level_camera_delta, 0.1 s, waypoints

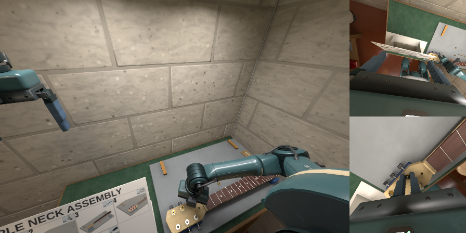R 70 584 228, -2 100 0, 97 2 -26, 13. L -315 162 198, 0 100 0, 93 0 37, 110. Base. Head -22 32. Camera 650, 0 53 85, 100 0 0

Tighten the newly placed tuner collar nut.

R499500500499533500490 L500501500 B500500500
